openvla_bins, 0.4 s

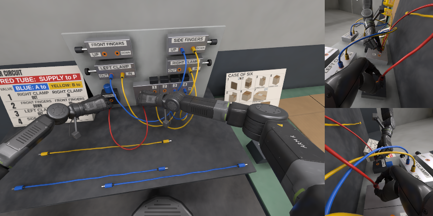R -107 -29 713, -33 0 95, -93 -15 -32, 1, tips 13 35 124, 21 58 126, 6 45 63, -10 43 56, -22 42 51. L -277 -8 698, 14 -5 99, -92 35 15, 3, tips 14 -33 124, 16 -58 126, 7 -45 62, -10 -43 55, -22 -42 51. Base. Head 0 48. Camera 619, 0 -67 -75

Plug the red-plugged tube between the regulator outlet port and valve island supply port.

128 127 129 128 128 128 1 128 126 129 128 129 129 128 128 128 128 128 128 128 128 128 128 128 128 128 128 128 0 128 128 128 128 128 128 128 128 128 128 128 128 128 128 128 128 128 128 128 128
